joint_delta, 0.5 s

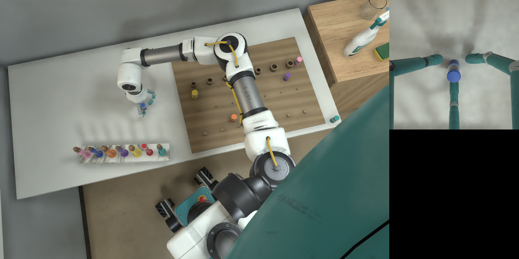R joints 85 30 -104 80 -93 72 28, 562 -84 19, 0 0 -100, -92 -40 0, 41, tips 0 -27 199, 23 14 199, -23 14 199. Torso joints 382. Base. Camera 91 1 1212, 20 -16 -97, -62 -79 0

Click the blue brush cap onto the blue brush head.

R499501499502498498502499t500500500i499500500m501500500 B500500500
